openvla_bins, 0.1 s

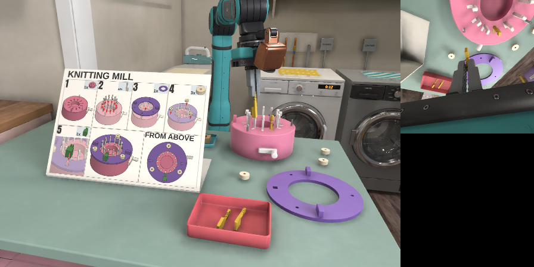R 151 -116 848, 8 98 19, 90 -15 41, 5. Camera 399, 1 -94 -35

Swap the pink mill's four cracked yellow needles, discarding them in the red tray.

124 140 111 120 142 131 0
